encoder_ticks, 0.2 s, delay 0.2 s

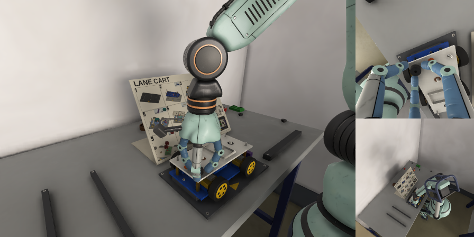R joints -47 -3 130 -11 46 107, 214 228 93, 0 0 -100, 60 -80 0, 32, tips 0 -24 146, 21 12 147, -21 12 146. Torso joints 165. Base. Camera -20 488 360, 71 -60 -37, -64 -77 0
1519,2010,3528,1919,2574,3268,32,0,-24,146,21,12,147,-21,12,146,165,0,0,2048

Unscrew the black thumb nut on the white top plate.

1519,2012,3526,1915,2576,3884,32,0,-24,146,22,12,147,-21,12,146,165,0,0,2048
